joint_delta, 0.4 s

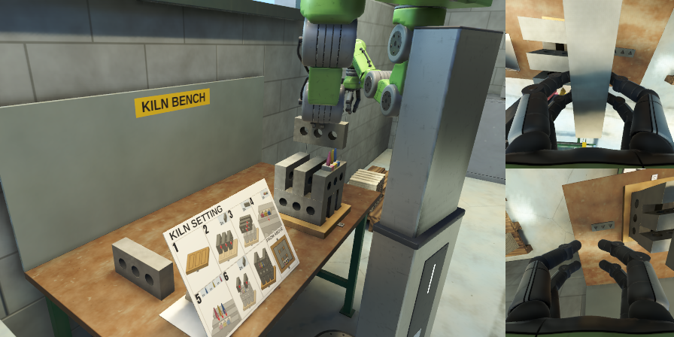R joints 36 3 85 29 70 -160 -63, 462 -476 399, 0 0 -100, -14 99 0, 24, tips 18 -20 146, 18 20 146, -18 23 147, -18 -23 146. L joints -52 27 65 16 129 136 -69, 420 -237 375, 0 0 -100, 33 -94 0, 43, tips 19 30 146, 18 -29 146, -18 -29 146, -18 30 146. Torso joints 838. Base. Camera -425 838 681, 71 -61 -35, -64 -77 3

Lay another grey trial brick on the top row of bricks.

R500497502501501500500501t500500500i500500500m500500500r500500500 L491488476520525465492485t500466485i500547475m500547475r500453476 B500500500
